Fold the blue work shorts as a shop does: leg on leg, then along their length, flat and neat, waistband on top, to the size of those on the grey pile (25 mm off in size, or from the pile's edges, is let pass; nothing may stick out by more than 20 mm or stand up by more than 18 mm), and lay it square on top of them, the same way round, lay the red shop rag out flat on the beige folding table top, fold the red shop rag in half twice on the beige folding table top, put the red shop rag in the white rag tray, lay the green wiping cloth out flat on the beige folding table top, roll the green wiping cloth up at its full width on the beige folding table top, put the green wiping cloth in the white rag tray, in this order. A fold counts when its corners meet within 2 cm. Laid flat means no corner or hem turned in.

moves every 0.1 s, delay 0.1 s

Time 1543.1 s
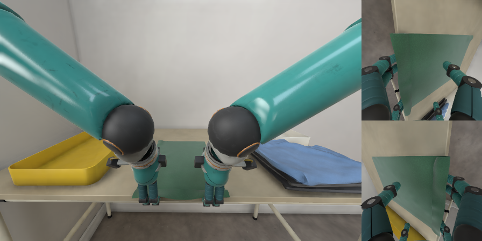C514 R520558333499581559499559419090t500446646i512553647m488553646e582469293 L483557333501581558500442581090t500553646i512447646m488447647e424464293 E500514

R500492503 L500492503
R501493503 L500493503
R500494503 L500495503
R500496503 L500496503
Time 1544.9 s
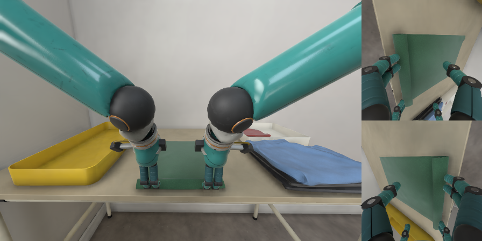C514 R521551340499581559499559419090t500446646i512553647m488553646e583464293 L482551340501581558500442581090t500553646i512447646m488447647e424458293 E500514

R500500507 L500500506
R500501506 L500500506
R500501505 L500501505
R500501504 L501502504
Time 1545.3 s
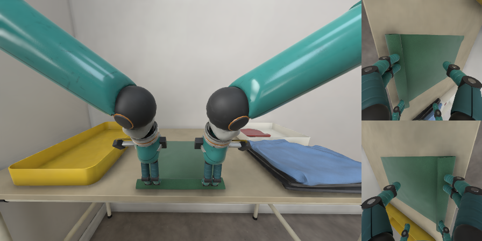C514 R521551343499581559499559419090t500446646i512553647m488553646e582464293 L482551343501581558500442581090t500553646i512447646m488447647e424458293 E500514

hold
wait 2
L499500500
hold
L499500500
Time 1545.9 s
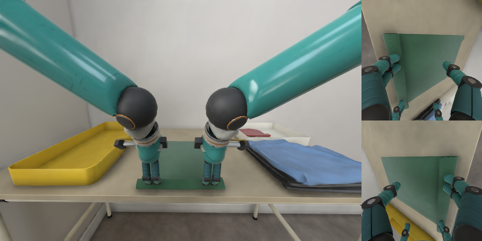C514 R521552343499581559499559419090t500446646i512553647m488553646e582464293 L482551344501581558500442581090t500553646i512447646m488447647e424459293 E500514

hold
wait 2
R500500502 L500500501
R500499503 L500499503
R499495502499500500500 L500495502
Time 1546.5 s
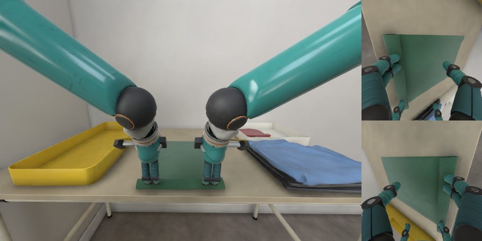C514 R521552344499581559499559419090t500446646i512553647m488553646e582464293 L482551344501581558500442581090t500553646i512447646m488447647e424459293 E500514

R499492501498500500500e498490500 L501492501498501500500
R500493498496500500500 L501492498496501500500
R500495494494500500500 L500495494494500500500
R499498489492500500500 L501498488491500500500
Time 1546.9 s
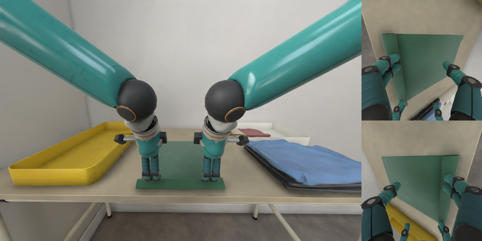C514 R520549344499583556499556417090t500446646i512553647m488553646e581461293 L482549344501583556501444583090t500553646i512447646m488447647e424456292 E500514

R498500485490500500500 L501499484490500500500
R499503484490500500500 L501502483490500501500
R500507484491500500500 L500506484491500501500
R500511487491500500500 L500510487492500500500
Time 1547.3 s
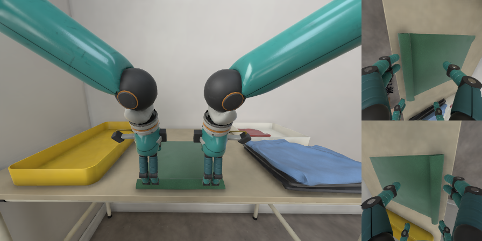C514 R520549338499590544499544410090t500446646i512553647m488553646e582459293 L482549337501590544501456590090t500553646i512447646m488447647e424454292 E500514

R500512490492500500500 L500512490492500500500
R500514492493500500500 L500514492493500500500
R501516494494500500500 L500516494494500500500
R501518495494500500500 L499518495494500500500
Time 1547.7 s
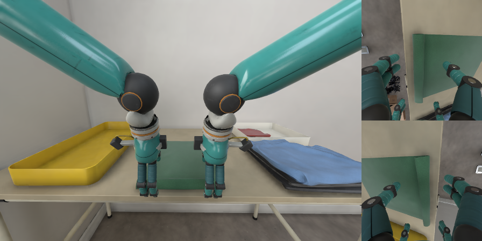C514 R520555332499594533499533406090t500446646i512553647m488553646e581461293 L482554332500594533501467594090t500553646i512447646m488447647e424456292 E500514

R500517497494500500500 L499518496494500500500
R500516497496500500500 L500516498495500500500
R500513498498500500500 L500514499
R500511498498500500500 L500511499499500500500
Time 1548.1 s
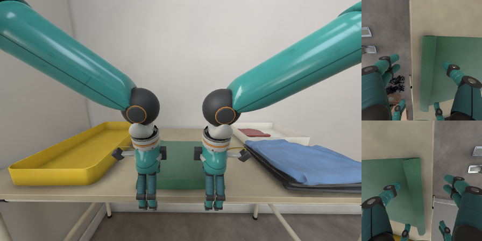C514 R520562331499597525499525403090t500446646i512553647m488553646e580466294 L482562330500597525501475597090t500553646i512447646m488447647e425462293 E500514

R499509499 L500509499499500500500
R500507500499500500500 L500507499499500500500
R501505500 L500505499
R501503498 L500503499e503499501
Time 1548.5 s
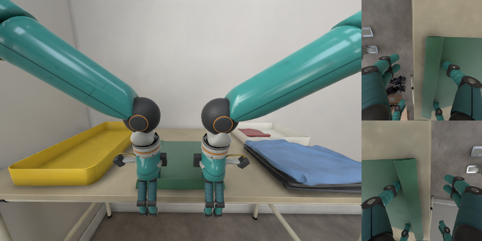C514 R520566330499597523499523403090t500446646i512553647m488553646e579469294 L482566330500597523501477597090t500553646i512447646m488447647e426465294 E500514

R500503496 L500502497
R500503494t500501500 L500501495t500500499
R500502493e499497500 L499501494
R500501491t500504500 L499501492
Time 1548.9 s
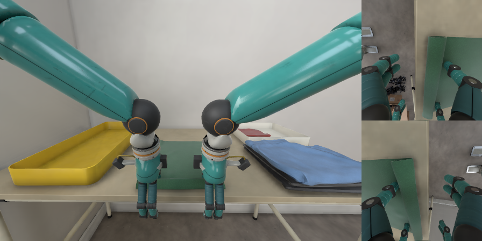C514 R520567329499597524499524403093t500443645i512553647m488553646e579469294 L482566329501597523501477597092t500556646i512447646m488447647e426464294 E500514

R500501489 L499500491t500498500
R501502488t500505500 L500500491
R501502488 L500499491t500497501
R501502489 L500499491
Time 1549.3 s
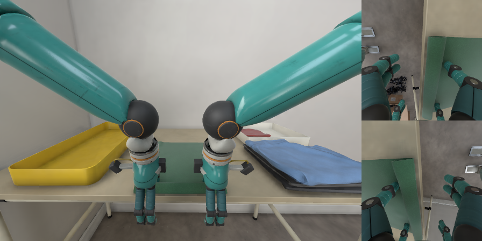C514 R520567325499597524500524403092t500444645i512553647m488553646e580468294 L482567325500597523501477597092t500555645i512447646m488447647e426464294 E500514

R500501491t500505501 L500500493
R500502494
hold
hold
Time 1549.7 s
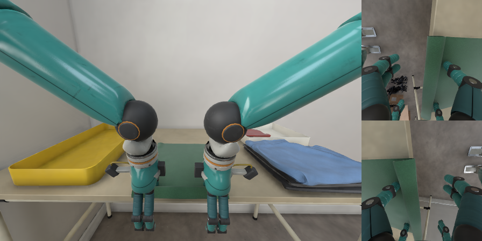C514 R520567322499597524499524403091t500446645i512553647m488553646e580468294 L482566322500597523501477597090t500554645i512447646m488447647e425463293 E500514

R501502499
R501502499500500500500 L500500500
R501501499502500500500 L500499499503500500500
R501499499505500500500t500504501 L500498498506500500500
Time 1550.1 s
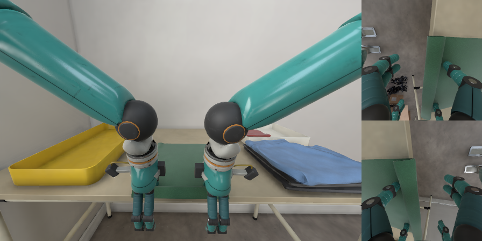C514 R520567322499597525500525403090t500446645i512553647m488553646e580468294 L482566322500597524501476597090t500554646i512447646m488447647e425463293 E500514

R501497500509500499500 L500496498509500500500
R500495502512500500500t500501500 L500495501512500500500t500501500
R499495507512500500500t500497499 L500495507513500500500
R499495512512500500500 L500495512512500500500
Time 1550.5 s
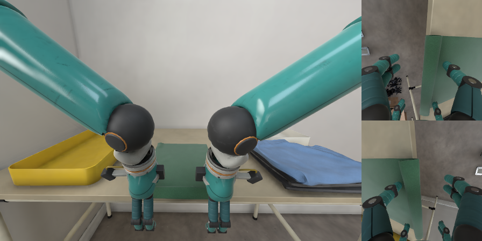C514 R520565322499592539500539408087t500449646i512553647m488553646e581468294 L482564323500592538501462592089t500553646i512447646m488447647e424463293 E500514

R500496514511500500500 L501496514511500500500
R500497514509500500500 L501497513509500499500
R500498513508500500500 L501498512508500499500
R501498512507500500500 L500498511507500500500
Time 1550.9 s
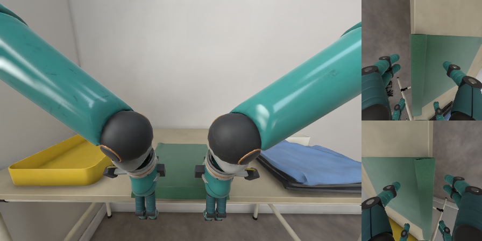C514 R520563329499585553500553415090t500446645i512553647m488553646e581470294 L482562329501585552501448585090t500554646i512447646m488447647e424464293 E500514

R501497510505500500500 L499497509505500500500
R500494508503500500500 L499495508504500500500
R500493505502500500500 L500494506
R500493502 L500493503
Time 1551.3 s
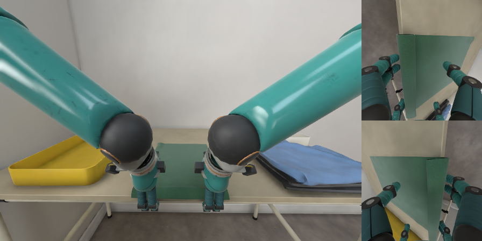C514 R520561333499581558500558419090t500446645i512553647m488553646e581470294 L482560333501581558501442581090t500554646i512447646m488447647e424465293 E500514

R499492500 L500493501
R499492500 L500492500
R500492501 L500492501e501491500
R500492502 L500492502
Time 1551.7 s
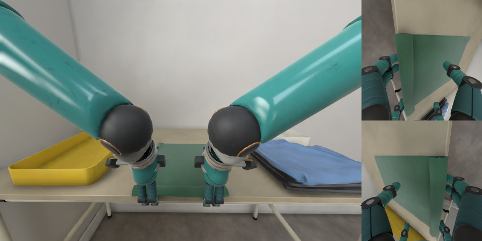C514 R520558333499581559500559419090t500446645i512553647m488553646e581468294 L482557333501581558501442581090t500554646i512447646m488447647e424463293 E500514

R501492503 L500493502
R501493504 L500493503
R500494505 L500493505
R500495506e497493500 L500494506
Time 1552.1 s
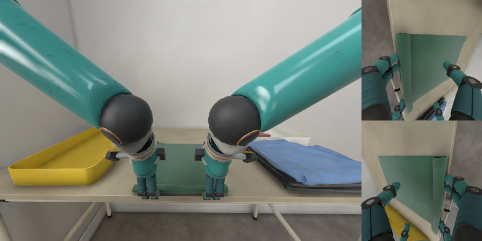C514 R520554335499581559500559419090t500446645i512553647m488553646e582465293 L482554335501581558501442581090t500554646i512447646m488447647e424460293 E500514

R500496506 L500496506
R500498504 L500498505
hold
R500500501
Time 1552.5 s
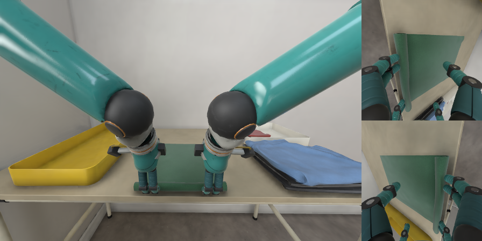C514 R520553337499581559500559419090t500446645i512553647m488553646e581463293 L482552337501581558501442581090t500554646i512447646m488447647e424458293 E500514

hold
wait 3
L501500500
hold
hold
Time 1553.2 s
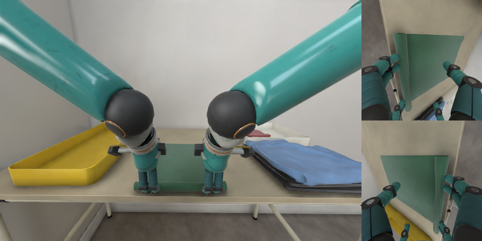C514 R520553337499581559500559419090t500446645i512553647m488553646e581463293 L482552337501581558501442581090t500554646i512447646m488447647e424458293 E500514

hold
R500500502 L501500502
R500499503 L501500503
R500498505 L500499505
R500498506 L500498506
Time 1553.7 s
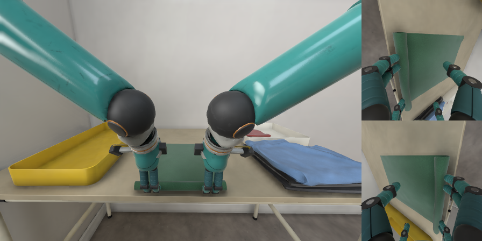C514 R520553338499581559500559419090t500446645i512553647m488553646e581463293 L483552338501581558501442581090t500554646i512447646m488447647e424458293 E500514

R500498506501500500500 L500498507501500500500
R500497506502500500500 L500498506502500500500
R500497506503500500500 L500498505503500500500
R500498506504500500500 L500498506504500500500
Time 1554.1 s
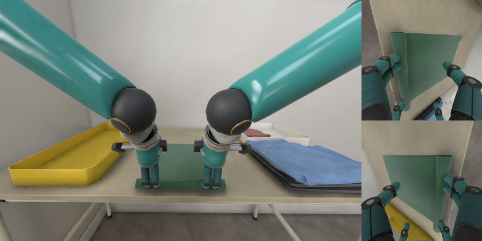C514 R520552340499580560500560420090t500446645i512553647m488553646e581463293 L483551340501580559501441580090t500554646i512447646m488447647e425458293 E500514

R500498506505500500500 L500498506505500500500
R500497506506500500500 L500498506506500500500
R500498505507500500500 L500498505506500500500
R501499505507500500500 L499498505507500500500
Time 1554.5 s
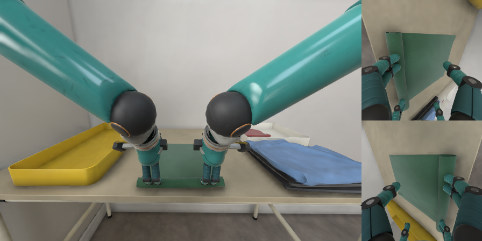C514 R520550343499576565499565424090t500446645i512553647m488553646e581464294 L483550343501576565501435576090t500554646i512447646m488447647e425459293 E500514

R501499506507500500500 L500499505508500500500
R500499507507500500500 L500499506508500500500
R500499505507500500500 L501499505506500500500
R499499503505500500500 L501500504505500500500
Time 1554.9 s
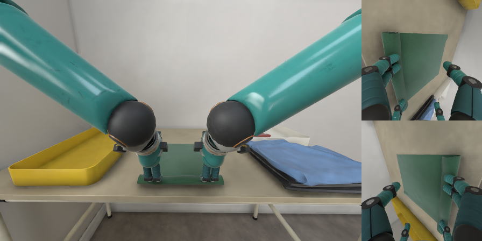C514 R520550346499568573500573432090t500446645i512553647m488553646e580466294 L483549346501568573501427568090t500554646i512447646m488447647e425462293 E500514

hold
R500500500501500500500
hold
R500500500
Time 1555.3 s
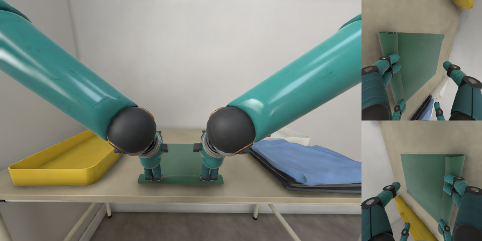C514 R520549347499565576500576435090t500446645i512553647m488553646e580468294 L483549347501565576501424565090t500554646i512447646m488447647e425464293 E500514

hold
R500498501
R500497501
R500493500499500500500
R500490499497500500500
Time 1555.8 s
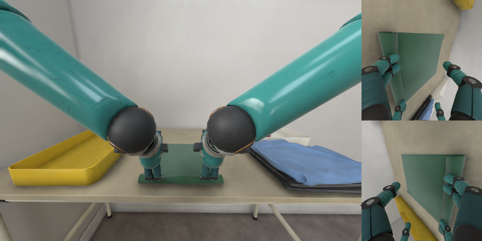C514 R520548347499564576500576436090t500446645i512553647m488553646e580467294 L483549347501565576501424565090t500554646i512447646m488447647e425464293 E500514

R500492497493500500500
R500496494491500500500
R501500491490500500500
R500505490490500500500
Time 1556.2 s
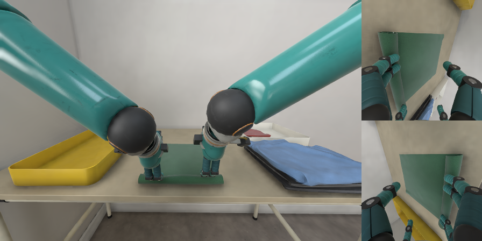C514 R520545346499571571499571429090t500446645i512553647m488553646e581462293 L483549347501565576501424565090t500554646i512447646m488447647e425464293 E500514

R500509492491500500500
R500513494493500500500
R500514497496500500500
R500513500498500500500
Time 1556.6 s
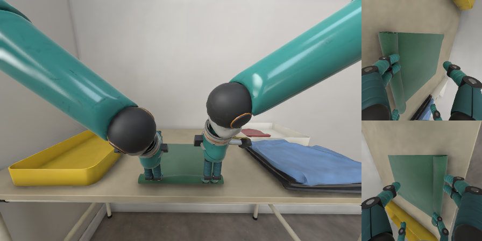C514 R520549342499580561500561420090t500446645i512553647m488553646e582462293 L483549347501565576501424565090t500554646i512447646m488447647e425464293 E500514

R499510502499500500500
R499508503
R500505504
R500503503
